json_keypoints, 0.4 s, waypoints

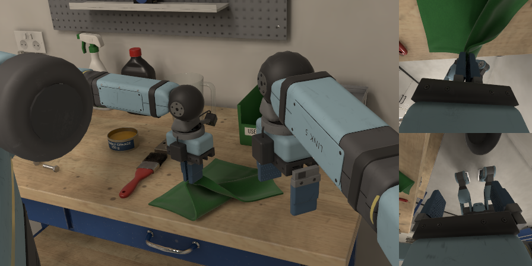R 509 52 1138, 0 0 -100, 0 -100 0, 94. L 465 397 991, 1 0 -100, 50 -86 0, 5. Camera 199 -507 1536, 28 86 -43, 94 -34 -7
{"right": {"points": [508.5, 51.8, 1258.4, 508.5, 108.8, 1138.4, 508.5, -5.2, 1138.4]}, "left": {"points": [464.5, 396.9, 1111.1, 471.5, 386.0, 991.2, 458.9, 407.6, 991.1]}}

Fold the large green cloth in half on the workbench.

{"right": {"points": [508.7, 51.9, 1258.2, 508.7, 108.9, 1138.2, 508.7, -5.1, 1138.2]}, "left": {"points": [429.5, 430.4, 1085.6, 438.8, 420.7, 965.6, 420.0, 439.3, 965.6]}}
